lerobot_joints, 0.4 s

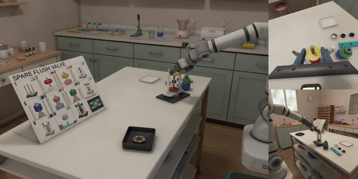R joints -9 -4 117 -48 32 -115, 575 -11 154, 68 -29 -67, -39 -92 0, 49. Torso joints 245. Base. Camera 261 1426 597, 34 -87 -35, -93 -36 0
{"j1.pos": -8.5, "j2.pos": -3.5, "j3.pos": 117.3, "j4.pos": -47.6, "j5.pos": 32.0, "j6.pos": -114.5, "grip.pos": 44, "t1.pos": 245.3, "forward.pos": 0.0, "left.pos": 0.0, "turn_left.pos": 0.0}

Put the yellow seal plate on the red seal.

{"j1.pos": -8.6, "j2.pos": -3.0, "j3.pos": 118.4, "j4.pos": -49.7, "j5.pos": 30.9, "j6.pos": -112.1, "grip.pos": 35, "t1.pos": 245.3, "forward.pos": 0.0, "left.pos": 0.0, "turn_left.pos": 0.0}
